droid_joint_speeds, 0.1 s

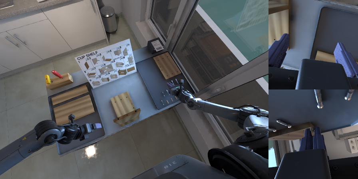R joints -5 51 -50 76 21 -9 -113, 420 -435 52, 77 -2 -63, 8 99 7, 6. L joints 73 58 -113 121 -49 -20 -37, 313 214 212, 0 -21 -98, 1 98 -21, 94. Torso joints 654. Base. Camera 209 -22 959, 30 -13 -94, -40 -92 0

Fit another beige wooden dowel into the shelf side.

[-0.13, 0.20, 0.19, 0.61, -0.43, -0.63, 0.56, 0.95, 0.00, 0.00, 0.00, 0.00, 0.00, 0.00, 0.00, 0.00, 0.000, 0.000, 0.000, 0.00]
